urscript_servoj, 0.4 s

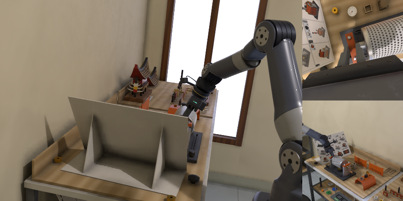R joints 54 39 78 25 51 -68, 437 -399 166, 41 0 -91, -1 -100 0, 19. Torso joints 473. Base. Camera 336 949 634, 17 -94 -28, -98 -20 9
servoj([0.9505, 0.6771, 1.3683, 0.4425, 0.8878, -1.1834])
rq_move(211)
set_torso([0.473])
set_base([0.000, 0.000, 0.0000])

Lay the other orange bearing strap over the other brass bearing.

servoj([0.9548, 0.6787, 1.3749, 0.4442, 0.8795, -1.1912])
rq_move(232)
set_base([0.000, 0.000, -0.0002])
